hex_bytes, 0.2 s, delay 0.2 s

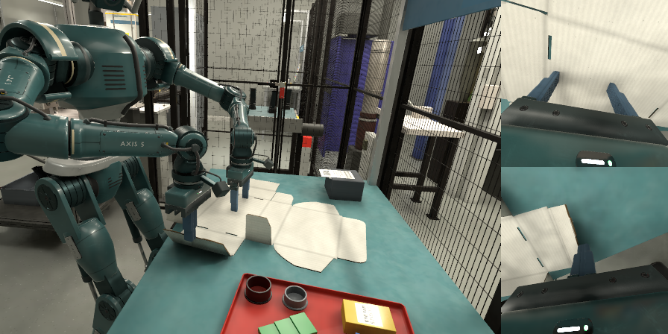R -116 370 575, 0 100 -1, -34 -1 -94, 0. L -12 427 872, 1 100 0, -32 0 -95, 90. Base. Camera 442, 2 34 94, 100 -5 0

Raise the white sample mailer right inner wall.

800800800800800800FF08008008008008008002E9800800800
